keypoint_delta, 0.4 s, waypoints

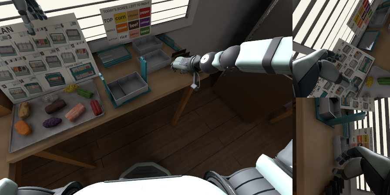R 160 420 449, 18 87 46, -85 -10 52, 19, tips 12 24 104, 20 55 105, 5 56 105, -8 33 55. L -330 178 397, 0 100 -1, 16 -1 -99, 81, tips 13 10 103, 18 -89 104, 3 -89 105, -11 -90 102. Base. Head -4 55. Camera 502, 0 82 57, 100 0 0

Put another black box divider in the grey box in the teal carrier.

R579513607535503446558502481t500500500i500500500m500500500r500500500 L500500500 B500500500
